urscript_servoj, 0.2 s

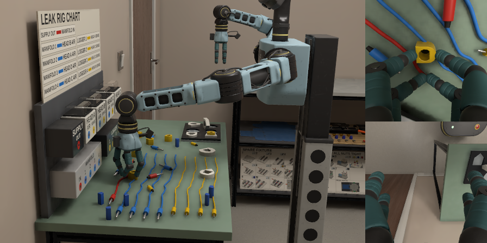R joints 54 117 -26 128 -58 103 114, 274 -387 287, 0 0 -100, 0 100 0, 112, tips 19 -66 131, 19 66 131, -19 66 131, -19 -66 131. L joints 79 51 -88 48 -91 80 128, 561 479 28, 0 0 -100, -66 75 0, 22, tips 19 19 130, 19 -19 131, -19 -6 126, -19 6 126. Torso joints 709. Base. Camera 307 1785 542, 6 -97 -25, -100 -7 2
servoj([0.9387, 2.0349, -0.4470, 2.2401, -1.0096, 1.7997, 1.9971]) # right
rq_move(0) # right
set_thumb([0.019, -0.066, 0.131]) # right
set_index([0.019, 0.066, 0.131]) # right
set_middle([-0.019, 0.066, 0.131]) # right
set_ring([-0.019, -0.066, 0.131]) # right
servoj([1.3802, 0.8911, -1.5415, 0.8301, -1.5835, 1.3974, 2.2331]) # left
rq_move(204) # left
set_thumb([0.019, 0.019, 0.130]) # left
set_index([0.019, -0.019, 0.131]) # left
set_middle([-0.019, -0.006, 0.126]) # left
set_ring([-0.019, 0.006, 0.126]) # left
set_torso([0.709])
set_base([0.000, 0.000, 0.0000])

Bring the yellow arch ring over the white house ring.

servoj([0.9405, 2.0365, -0.4486, 2.2409, -1.0091, 1.7991, 1.9962]) # right
servoj([1.4085, 0.9150, -1.5394, 0.8767, -1.5892, 1.4289, 2.2387]) # left
rq_move(238) # left
set_thumb([0.019, 0.005, 0.125]) # left
set_index([0.019, 0.003, 0.122]) # left
set_middle([-0.019, 0.000, 0.123]) # left
set_ring([-0.019, 0.000, 0.123]) # left
set_base([0.000, 0.000, -0.0002])
